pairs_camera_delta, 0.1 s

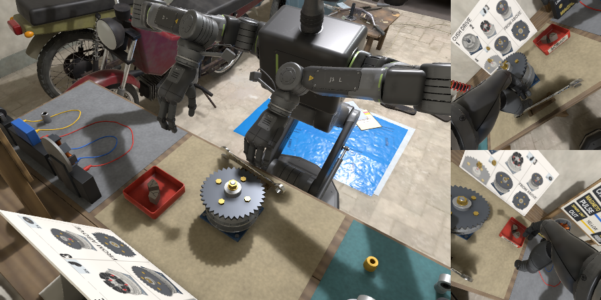R -112 -78 832, 0 71 70, -59 57 -57, 59, tips 15 10 124, 24 83 125, 6 84 125, -10 40 66, -21 39 59. L 81 17 865, -1 70 71, 67 -53 53, 4, tips 15 -37 124, 21 -56 125, 4 -57 125, -13 -57 122, -27 -58 109. Base. Camera 713, 0 -71 -70

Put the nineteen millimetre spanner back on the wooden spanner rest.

R: position x=+0 y=+0 z=+0 thumb thumb_x=+0 thumb_y=-1 thumb_z=+0 index index_x=+0 index_y=+0 index_z=+0 ring ring_x=+0 ring_y=+0 ring_z=+0 little little_x=+0 little_y=+0 little_z=+0 | L: position x=-6 y=+3 z=+15 rotation rx=+1.5 ry=+0.4 rz=+2.4 grip=+16 thumb thumb_x=+0 thumb_y=+10 thumb_z=+0 index index_x=+0 index_y=-10 index_z=+0 middle middle_x=+0 middle_y=-10 middle_z=+0 ring ring_x=+0 ring_y=-8 ring_z=-1 little little_x=-1 little_y=-10 little_z=+0 | base forward=+0 left=+0 turn_left=+0.0
